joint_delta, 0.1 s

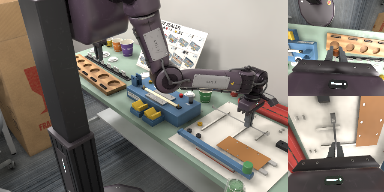R joints 7 9 29 70 -24 -80 -93, 441 -429 46, 0 0 -100, -100 6 0, 5. L joints 53 84 -91 133 -62 -28 129, 249 294 191, 0 0 -100, 5 100 0, 17. Torso joints 947. Base. Camera -479 -870 779, 56 65 -52, 73 -68 -6

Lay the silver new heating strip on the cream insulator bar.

R487487513537489479503495 L500500500500501500500483 B500500500
